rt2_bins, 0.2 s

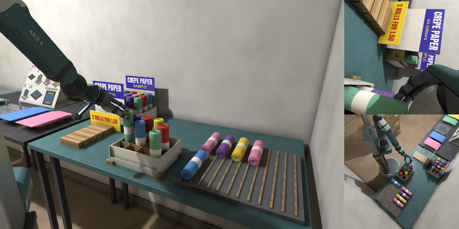R 309 -413 161, -14 -75 -65, 98 -20 2, 32, tips 16 23 124, 21 69 125, 5 71 125. Base. Camera -492 -233 432, 86 -41 -32, -43 -90 0

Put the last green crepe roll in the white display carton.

0 128 128 124 128 128 128 208 128 128 128 128 128 128 128 128 128 128 128 128
